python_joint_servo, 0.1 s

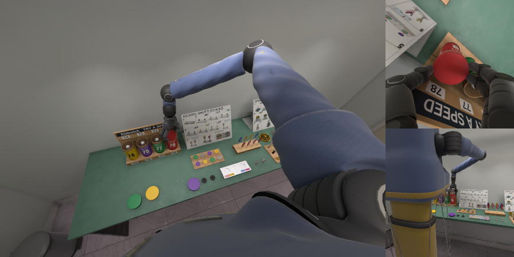R joints 93 26 -116 102 -59 -8 39, 755 -50 197, 11 9 -99, -58 81 0, 78, tips 0 -49 176, 15 51 178, -15 51 178. Torso joints 899. Base. Camera 134 -29 932, 63 -20 -75, -30 -95 0
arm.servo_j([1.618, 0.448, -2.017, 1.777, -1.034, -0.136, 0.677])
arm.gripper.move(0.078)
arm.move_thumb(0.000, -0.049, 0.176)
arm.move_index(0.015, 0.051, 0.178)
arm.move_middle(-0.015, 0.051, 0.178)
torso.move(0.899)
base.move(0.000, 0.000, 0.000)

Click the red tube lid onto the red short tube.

arm.servo_j([1.616, 0.447, -2.018, 1.776, -1.032, -0.138, 0.677])
arm.gripper.move(0.063)
arm.move_thumb(0.000, -0.035, 0.174)
arm.move_index(0.015, 0.039, 0.177)
arm.move_middle(-0.015, 0.040, 0.177)
